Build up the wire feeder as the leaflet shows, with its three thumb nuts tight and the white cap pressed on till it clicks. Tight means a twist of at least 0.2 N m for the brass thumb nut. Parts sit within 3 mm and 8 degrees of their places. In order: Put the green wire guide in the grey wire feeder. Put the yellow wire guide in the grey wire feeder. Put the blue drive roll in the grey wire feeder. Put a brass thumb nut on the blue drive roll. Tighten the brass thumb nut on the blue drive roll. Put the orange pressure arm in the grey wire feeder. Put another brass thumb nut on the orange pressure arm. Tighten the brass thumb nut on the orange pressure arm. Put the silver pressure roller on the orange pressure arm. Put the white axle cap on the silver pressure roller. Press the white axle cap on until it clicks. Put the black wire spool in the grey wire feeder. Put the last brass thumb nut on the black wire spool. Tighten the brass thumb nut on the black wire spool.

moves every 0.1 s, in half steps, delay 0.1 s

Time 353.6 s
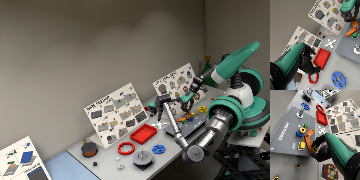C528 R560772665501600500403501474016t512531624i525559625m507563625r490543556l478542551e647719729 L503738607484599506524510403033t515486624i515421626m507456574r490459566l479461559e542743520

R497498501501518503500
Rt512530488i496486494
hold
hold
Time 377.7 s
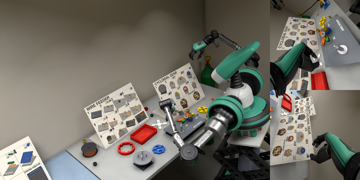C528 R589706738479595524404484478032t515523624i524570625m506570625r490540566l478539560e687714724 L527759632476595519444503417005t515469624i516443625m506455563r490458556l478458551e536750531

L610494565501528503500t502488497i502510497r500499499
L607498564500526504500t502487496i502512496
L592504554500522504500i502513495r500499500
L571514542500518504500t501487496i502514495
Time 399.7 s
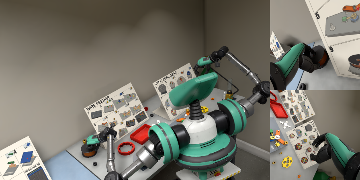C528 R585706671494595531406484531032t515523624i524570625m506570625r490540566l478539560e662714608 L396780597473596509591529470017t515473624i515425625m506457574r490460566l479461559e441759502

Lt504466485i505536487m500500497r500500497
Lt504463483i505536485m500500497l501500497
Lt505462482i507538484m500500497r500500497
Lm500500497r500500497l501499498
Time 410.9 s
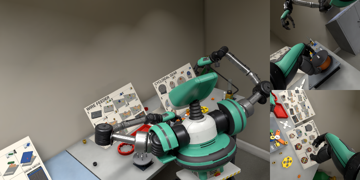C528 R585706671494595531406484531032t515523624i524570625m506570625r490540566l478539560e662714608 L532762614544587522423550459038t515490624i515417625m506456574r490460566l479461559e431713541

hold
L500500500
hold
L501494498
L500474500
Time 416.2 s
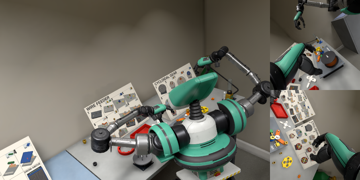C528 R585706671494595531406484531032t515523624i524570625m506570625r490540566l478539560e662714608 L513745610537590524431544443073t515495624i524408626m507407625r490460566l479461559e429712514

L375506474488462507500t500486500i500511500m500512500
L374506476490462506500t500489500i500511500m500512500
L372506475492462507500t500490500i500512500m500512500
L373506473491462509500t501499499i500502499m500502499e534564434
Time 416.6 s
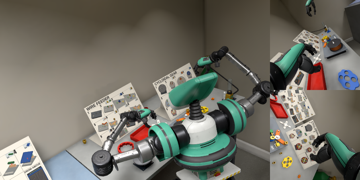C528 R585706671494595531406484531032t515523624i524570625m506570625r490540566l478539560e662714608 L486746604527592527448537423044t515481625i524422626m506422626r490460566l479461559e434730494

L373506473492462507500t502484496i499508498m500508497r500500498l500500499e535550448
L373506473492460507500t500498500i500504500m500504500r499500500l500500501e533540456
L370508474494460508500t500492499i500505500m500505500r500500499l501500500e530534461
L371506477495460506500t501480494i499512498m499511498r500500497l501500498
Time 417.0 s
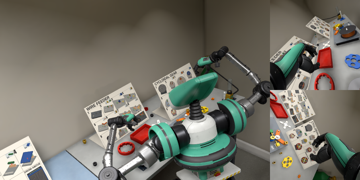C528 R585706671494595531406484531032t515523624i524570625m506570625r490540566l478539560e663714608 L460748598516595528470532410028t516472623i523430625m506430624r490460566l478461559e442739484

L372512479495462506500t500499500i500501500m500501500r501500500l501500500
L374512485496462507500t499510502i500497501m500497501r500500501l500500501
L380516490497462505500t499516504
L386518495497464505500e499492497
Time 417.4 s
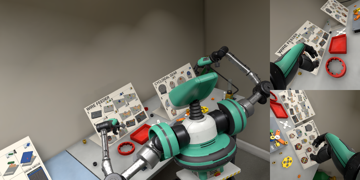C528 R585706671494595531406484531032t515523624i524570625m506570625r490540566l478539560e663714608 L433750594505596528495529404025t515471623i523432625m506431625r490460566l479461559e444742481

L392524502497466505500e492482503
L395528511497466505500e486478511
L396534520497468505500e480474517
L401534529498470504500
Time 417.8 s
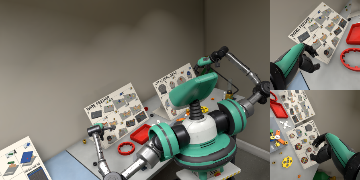C528 R585706671494595531406484531032t515523624i524570625m506570625r490540566l478539560e663714608 L410756595496596527518527405031t515476624i523431625m506430625r490460566l479461560e442738483

L413534535498474504500
L424530541496478503500
L434530548496482500500
L440530553496484500500
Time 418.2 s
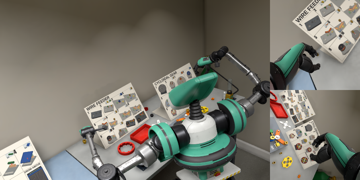C528 R585706671494595531406484531032t515523624i524570625m506570625r490540566l478539560e663714608 L393763602492597523534525409031t515477624i523431625m506430625r490460566l479461560e435730492

L446530556496486500500
L450526556496488498500
L460520549498492499500
L469516540
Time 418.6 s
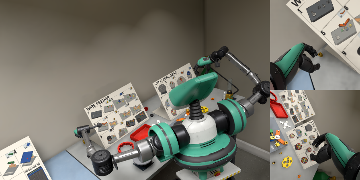C528 R585706671494595531406484531032t515523624i524570625m506570625r490540566l478539560e663714608 L382769612492598519543521412031t515477624i523431625m506430625r490460566l479461560e430720506

L475514532499498502500
L479510530
L485508522
L491504513
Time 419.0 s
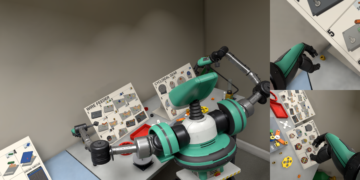C528 R585706671494595531406484531032t515523624i524570625m506570625r490540566l478539560e663714608 L377772619491598518544520412031t515477624i523431625m506430625r490460566l479461560e429715515

L496502505
hold
hold
hold
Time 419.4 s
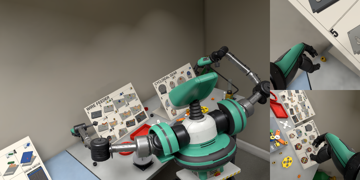C528 R585706671494595531406484531032t515523624i524570625m506570625r490540566l478539560e663714608 L376773620491598518544521413031t515477624i523431625m506430625r490460566l479461560e428715516

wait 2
L504512511507494504500
L508524520513490506500
L512532521513490506500
L509530518511494505500
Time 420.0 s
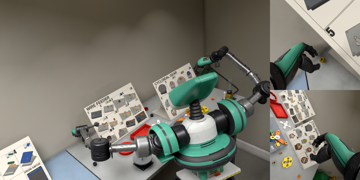C528 R585706671494595531406484531032t515523624i524570625m506570625r490540566l478539560e663714608 L376776623487596523547527416031t515477624i523431625m506430625r490460566l479461560e428715517

L506530510
L502526505
L499520502502498501500
L500514500
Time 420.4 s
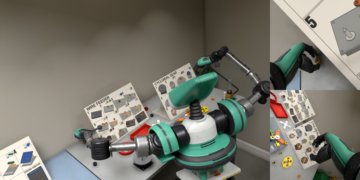C528 R585706671494595531406484531032t515523624i524570625m506570625r490540566l478539560e663714608 L377782625485595526548530418031t515477624i523431625m506430625r490460566l479461560e428716519

L500506500
hold
hold
hold
hold
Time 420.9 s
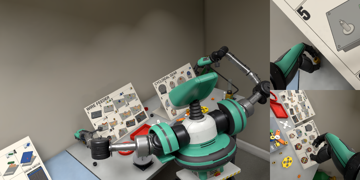C528 R585706671494595531406484531032t515523624i524570625m506570625r490540566l478539560e663714608 L377783625484595527549531418031t515477624i523431625m506430625r490460566l479461560e428716519

L498500499495500497500t500497500i500501500
L498500499491500496500t501489498i500505499m500504499r500500499l500500499
L499498502489500495500t500495500i500505500m500504500r500500501l501500500
L499498502489500495500t500496500i500504500m500504500l500500501
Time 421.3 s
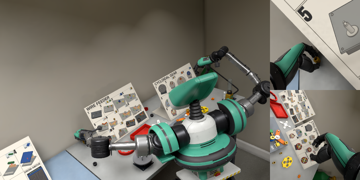C528 R585706671494595531406484531032t515523624i524570625m506570625r490540566l478539560e663714608 L377783625487597522550525417022t515470624i523434625m506433624r490460566l479461559e428715521

L499498502494500495500t500503501i500498501m500503501r500500501l500500501
L500500500495500496500i500498500m500504501
Lt500498500i500502500m500501500
Lt501481494i499511497m500507496r500500498l500500498
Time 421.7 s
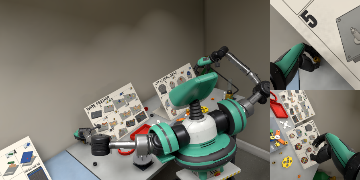C528 R585706671494595531406484531032t515523624i524570625m506570625r490540566l478539560e663714608 L377783625490598518550521416023t515472625i523433626m506436626r490460567l479461560e428714523

Lt503469488i498517495m499512494r500500497l501500497
L500498500t502476491i499512496m499510496r500500497
Lt503475490i498514495m500511495r500500497l501499497
Lr500500497
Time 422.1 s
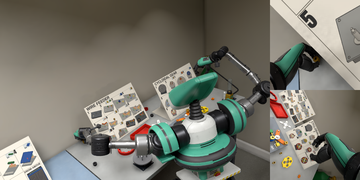C528 R585706671494595531406484531032t515523624i524570625m506570625r490540566l478539560e663714608 L377783625490598518550521416016t515468624i524436625m506437624r490460563l479461557e428714523

Lr500500497l500500498
Lt503476491i498513496m499511496r500500497l500500498
L501496498
L504478491t503478491i498512496m499510496r500499497l500499498
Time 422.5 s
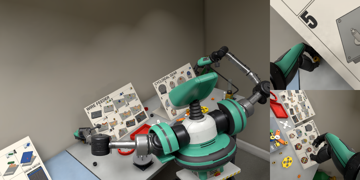C528 R585706671494595531406484531032t515523624i524570625m506570625r490540566l478539560e663714608 L377783625490598518550521416016t515468624i524437625m506437624r490460560l479460554e428714523

L507460481
L517448466502504501500t503480493i498511497m500508497r500499498l500499498
L524448452502506501500t503479492i498512496r499499498
L532450440504510502500t503477491i498513496m500510496
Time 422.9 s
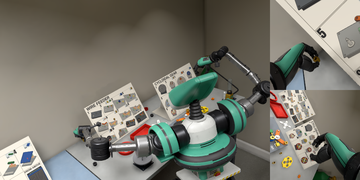C528 R585706671494595531406484531032t515523624i524570625m506570625r490540566l478539560e662714608 L380774618489598519548522415016t515468624i524436625m506437624r490459557l478459552e429716512

L537450434504514502500t503478492r500499499l500499499
L544448428502522501500m500509496r500498499
L551442429500530500500i497512496
L565440441496536498500
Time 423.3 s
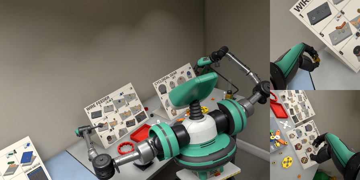C528 R585706671494595531406484531032t515523624i524570625m506570625r490540566l478539560e663714608 L389763604491597523535524410016t515468624i524437625m506437624r490457556l478458551e434731494

L580442455494538499500t503479493
L594448473492536498500
L601456485492534498500
L593464492492530498500
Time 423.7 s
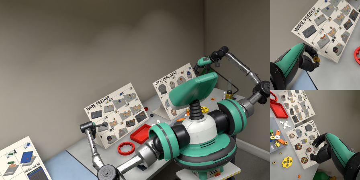C528 R585706671494595531406484531032t515523624i524570625m506570625r490540566l478539560e663714608 L408753598497598520511520403017t515469624i523437625m506437624r490457556l478458551e437737490

L578470496493524496500
L556478499495518497500
L537486498496512498500m500507497
L519492498
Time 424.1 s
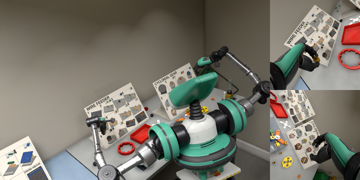C528 R585706671494595531406484531032t515523624i524570625m506570625r490540566l478539560e663714608 L420748597500599517498517401017t515468624i523437625m506437624r490457556l478458551e437737490

Lt502479492i499511496
hold
hold
Lt503478492i498513496m500509497
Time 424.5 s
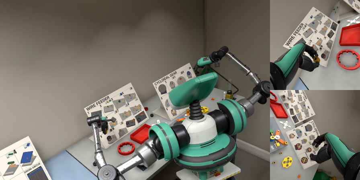C528 R585706671494595531406484531032t515523624i524570625m506570625r490540566l478539560e663714608 L421748597501599516498516401016t515468624i524436625m506437624r490457556l478458551e437736491

Lt503476490i498514495m499510496
L499500502
Lt503476491
Lt503477491m500510496
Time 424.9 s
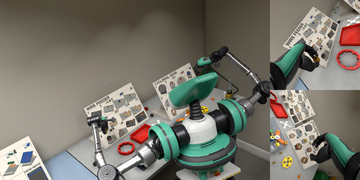C528 R585706671494595531406484531032t515523624i524570625m506570625r490540566l478539560e663714608 L421748598501599516498516401016t515468624i524437625m505437624r490457556l478458551e437736491

hold
hold
hold
L502500501t503478492i497513496m500509497
L504504500
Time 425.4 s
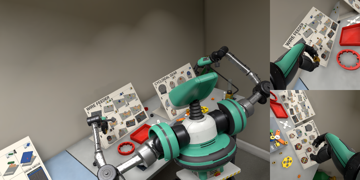C528 R585706671494595531406484531032t515523624i524570625m506570625r490540566l478539560e663714608 L421748598501599516498516401016t515468624i524437625m506437624r490457556l478458551e437736491

L508508502500498500500
L510510503500496500500e503512499
L513512504500494500500t503480493i498513496m500508497e503520504
L519516507500494500500i498512496e504526506
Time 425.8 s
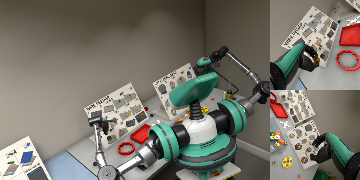C528 R585706671494595531406484531032t515523624i524570625m506570625r490540566l478539560e662714608 L423750598500599516501516401016t515468624i524436625m506437625r490457556l478458551e437739491

L526520511500494500500t503481493e505528509
L532522516498494499500m500507497e503528513
L540522522498494499500e500528518
L548518528500496500500e497524523
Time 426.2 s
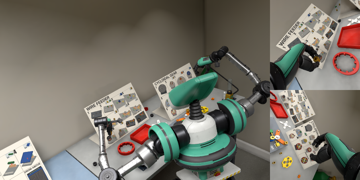C528 R585706671494595531406484531032t515523624i524570625m506570625r490540566l478539560e663713608 L430755602500599515505515401017t515468624i523436625m506437625r490457556l478458551e438744494

L556516532500498500500t503479493m499508497e495520529
L559510534e491512531
L559506534e489504535
L558502531e489500537
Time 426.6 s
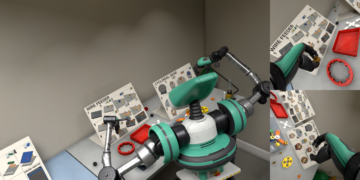C528 R585706671494595531406484531032t515523624i524570625m506570625r490540566l478539560e662714608 L441758609500599515506515401016t515468624i523436625m505437625r490457556l478458551e436746500

L557500528500502500500e489500537
L556498527501504498500e491504540
L555494529501506498500e493510546
L556492527e497516552
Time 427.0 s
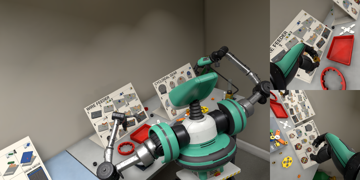C528 R585706671494595531406484531032t515523624i524570625m506570625r490540566l478539560e662714608 L453757615500599514504514401016t515468624i523436625m505437625r490457556l478458551e434747509

L565490527500506500500t503480493m500507498e500522563
L574486530500508500500e502522572
L585482531501508498500e506520583
L594478531501510498500t502481493e510512589
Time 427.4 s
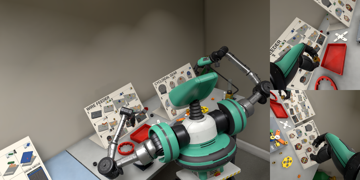C528 R585706671494595531406484531032t515523624i524570625m506570625r490540566l478539560e662714608 L468755621501599514499514401017t516468624i523436625m505437625r490457556l478458551e434751524

L602474528500512500500t502482493m501506497e513502596
L611472523500514500500t502482494i499511496e517492602
L621470517500514500500e519482601
L627472509499516497500t502478492i498512496m500507497e525472599
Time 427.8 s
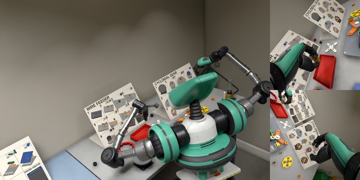C528 R585706671494595531406484531032t515523624i524570625m506570625r490540566l478539560e662714608 L491750627502599513490513401017t515469624i524437625m507437625r490457556l478458551e437750545

L627472500499516497500t503476491i497513496m499508497e527460594
L625480490498516499500m499509497e527454585
L620486483500514500500i498514495e528446574
L607494477501512498500e526444560
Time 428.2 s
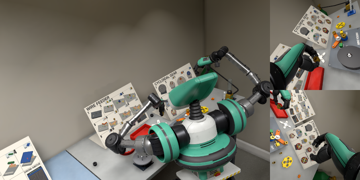C528 R585706671494595531406484531032t515523624i524570625m506570625r490540566l478539560e662714608 L517745626503599512480512403016t515468624i523436625m506437625r490457556l478458551e443740564

L594504473499510497500t503477491e522444546
L578514469498508499500e518446536
L559518471498506499500t503478492i498513496m500508497e513450524
L543520476t503479493i498512496e506456514
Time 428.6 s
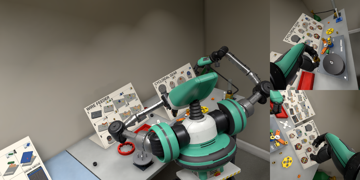C528 R585706671494595531406484531032t515523624i524570625m506570625r490540566l478539560e662714608 L534748621504599511474512404016t515468624i524437625m506437625r490457556l478458551e447729572

L529520481m500507497e504462506
L519518485t503480493e504466502
L511516487t503481493m500506497e498476499
L504512491i498511496e496486498
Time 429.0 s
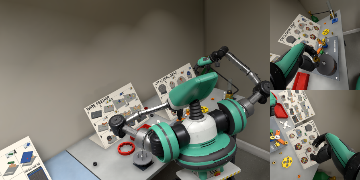C528 R585706671494595531406484531032t515523624i524570625m506570625r490540566l478539560e663714608 L539752617504599511474512404017t515468624i524437625m506437625r490457556l478458551e447722573

L502508496t502482494e501490498
L501502498t503480493i498512496m500507498
Lt503477491i498514495m500508497
Lt503476491m500509497
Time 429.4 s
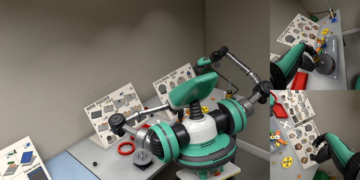C528 R585706671494595531406484531032t515523624i524570625m506570625r490540566l478539560e663713608 L539753617504599511474512404016t515468624i524437625m506437625r490457556l478458551e447721572

hold
Lt503477491
L500504500
L501512498t503478492i497513496m499508497
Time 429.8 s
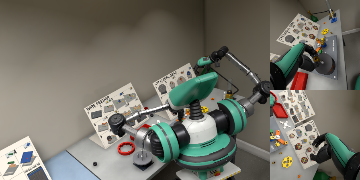C528 R585706671494595531406484531032t515523624i524570625m506570625r490540566l478539560e663713608 L539753617504599511474512404016t515468624i524437625m507437625r490457556l478458551e447721572

L503516499
L502516501
L500516500t503480493m500507497
L500514500
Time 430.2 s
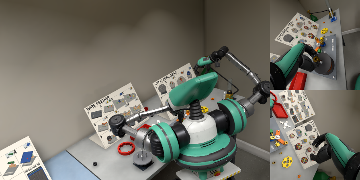C528 R585706671494595531406484531032t515523624i524570625m506570625r490540566l478539560e663713608 L540757617505599511474512404017t515468624i523436625m506437625r490457556l478458551e447723573

L500510500
L500510500
hold
hold
